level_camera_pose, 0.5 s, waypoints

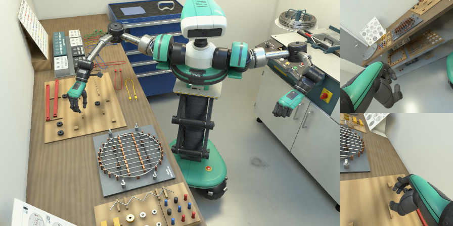R -440 879 1128, 4 100 -9, -45 -6 -89, 28, tips 15 26 124, 24 69 125, 6 68 125, -10 40 65, -21 39 59. L 516 802 987, -1 100 -1, 86 1 50, 5, tips 18 -32 106, 18 -61 108, 6 -44 74, -10 -41 66, -22 -39 59. Base. Camera 965, 1 63 78, 100 -1 0
R390720532504600491455494411028t500500500i500500500m500500500r500500500l500500500 L629700497499600499586501550005t500500500i500500500m500500500r500500500l500500500 B500500500

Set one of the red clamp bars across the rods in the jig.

R348720555500600496417498444028t500499501i500499501m500500501r500500501l500500499 L629701497499600499586501550006t500501500i500501500l500500499
